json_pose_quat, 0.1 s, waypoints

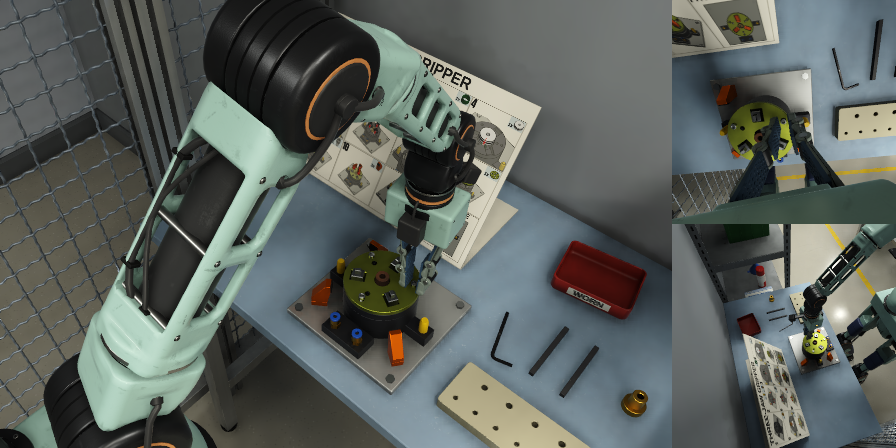R 486 -15 107, 0 0 -100, 15 -99 0, 16. Base. Camera -28 -317 867, 50 45 -74, 67 -74 1
{"arm": {"position": [0.486, -0.015, 0.107], "rotation": [0.001, -0.997, -0.076, -0.001], "gripper": 0.016}, "base": [0.000, 0.000, 0.000]}

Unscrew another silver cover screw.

{"arm": {"rotation": [0.000, -0.963, 0.270, 0.001]}}
